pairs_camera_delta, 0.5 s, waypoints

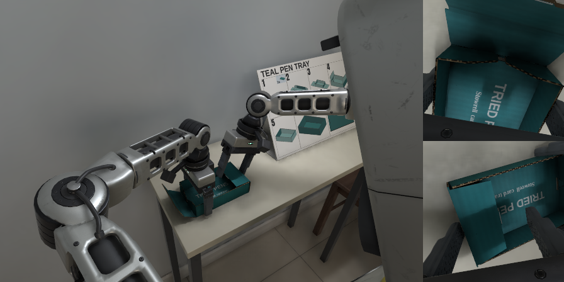R 57 87 699, -31 87 38, -80 -2 -60, 74. L -38 155 679, 1 82 58, -51 -49 71, 103. Base. Camera 529, -1 -82 -58

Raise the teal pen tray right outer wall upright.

R: position x=+2 y=+0 z=+3 rotation rx=-0.6 ry=-0.4 rz=+0.8 grip=-1 | L: position x=+0 y=+3 z=+2 rotation rx=-0.1 ry=+0.1 rz=+0.1 grip=-3 | base forward=+0 left=+0 turn_left=+0.0
